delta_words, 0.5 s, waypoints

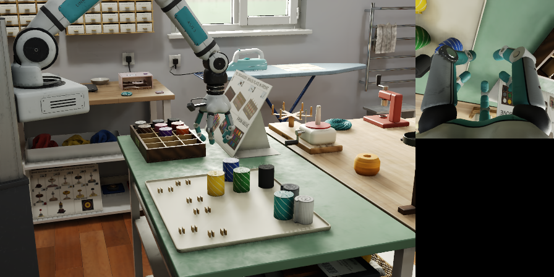R 21 470 1607, -1 100 1, 30 0 95, 62, tips 0 -39 147, 37 -12 147, 23 32 147, -23 31 146, -37 -12 147. Base. Camera 1396, 0 28 96, 100 1 0

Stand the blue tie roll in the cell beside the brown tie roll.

R right 50 down 25 near 82 cw 6 tipright 1 close 1t500501500i500500500m500500500r500500500l500500500 B500500500
